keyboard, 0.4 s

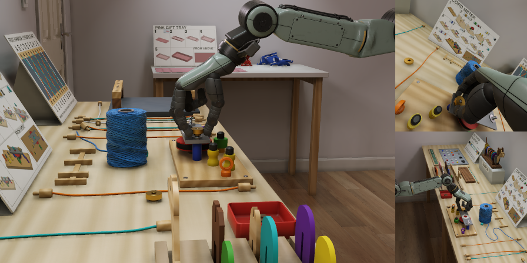R 2 232 1104, 0 100 -1, -100 1 8, 19, tips 19 37 148, 31 74 150, 8 74 149, -13 52 68. Camera 318, 0 21 98, 100 -1 0

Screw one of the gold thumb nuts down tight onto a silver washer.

> e26 x15 thumb 2 1 -1
